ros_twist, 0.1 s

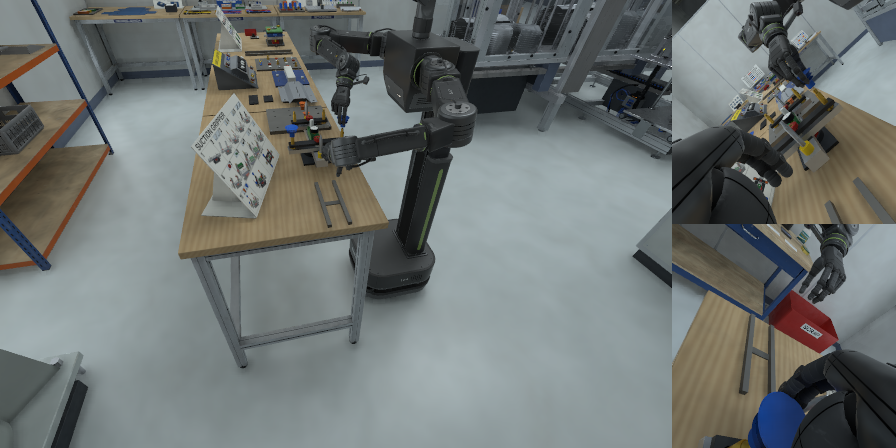R 343 47 1073, 5 5 -100, 44 90 6, 32, tips 13 17 104, 20 61 105, 5 61 105, -9 35 47, -18 35 43. L 445 355 1070, -1 -34 -94, -1 94 -34, 52, tips 13 -7 105, 20 -71 106, 6 -72 105, -9 -34 55, -18 -33 50. Base. Camera 655 1177 1595, -19 -71 -67, -97 23 2

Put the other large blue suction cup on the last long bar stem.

right_twist: {linear: {x: 0.010, y: 0.004, z: -0.010}, angular: {x: 0.00, y: 0.00, z: 0.00}}
right_gripper: {position: 0.017}
right_thumb: {thumb_x: 0.000, thumb_y: 0.000, thumb_z: 0.000}
right_index: {index_x: 0.000, index_y: 0.000, index_z: 0.000}
right_middle: {middle_x: 0.000, middle_y: 0.000, middle_z: 0.000}
right_ring: {ring_x: 0.000, ring_y: 0.000, ring_z: 0.000}
right_little: {little_x: 0.000, little_y: 0.000, little_z: 0.000}
left_twist: {linear: {x: 0.000, y: 0.000, z: 0.000}, angular: {x: 0.00, y: 0.00, z: 0.00}}
left_gripper: {position: 0.052}
left_thumb: {thumb_x: 0.000, thumb_y: 0.000, thumb_z: 0.000}
left_index: {index_x: 0.000, index_y: 0.000, index_z: 0.000}
left_middle: {middle_x: 0.000, middle_y: 0.000, middle_z: 0.000}
left_ring: {ring_x: 0.000, ring_y: 0.000, ring_z: 0.000}
left_little: {little_x: 0.000, little_y: 0.000, little_z: 0.000}
cmd_vel: {linear: {x: 0.000, y: 0.000}, angular: {z: 0.00}}
